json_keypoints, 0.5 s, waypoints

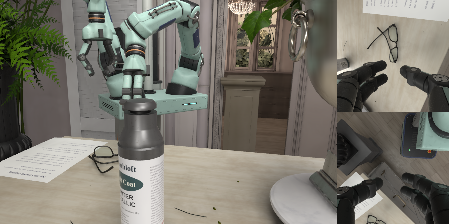R 269 -361 224, 0 0 -100, 0 100 0, 36, tips 0 -31 175, 15 27 177, -15 27 177. L 601 -367 120, 40 -23 -89, -77 45 -46, 26, tips 0 26 176, 15 -22 178, -15 -22 178. Camera 1300 -670 294, -84 50 -22, 51 86 0
{"right": {"points": [268.7, -361.0, 344.4, 268.7, -389.1, 224.4, 268.8, -333.0, 224.4], "thumb": [0.0, -31.3, 175.5], "index": [15.2, 27.4, 177.5], "middle": [-15.2, 27.4, 177.5]}, "left": {"points": [553.3, -338.5, 225.8, 584.0, -356.3, 109.0, 618.9, -376.7, 130.1], "thumb": [0.0, 26.2, 176.3], "index": [15.2, -21.8, 177.8], "middle": [-15.2, -21.8, 177.8]}}

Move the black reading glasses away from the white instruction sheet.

{"right": {"points": [268.7, -360.9, 344.6, 268.7, -390.8, 224.5, 268.7, -330.8, 224.6], "thumb": [0.0, -32.4, 176.3], "index": [15.2, 30.5, 177.7], "middle": [-15.2, 30.5, 177.7]}, "left": {"points": [553.7, -348.9, 218.4, 585.2, -367.3, 101.8, 619.9, -388.0, 123.4], "thumb": [0.0, 24.5, 177.0], "index": [15.2, -24.0, 178.3], "middle": [-15.2, -24.0, 178.3]}}
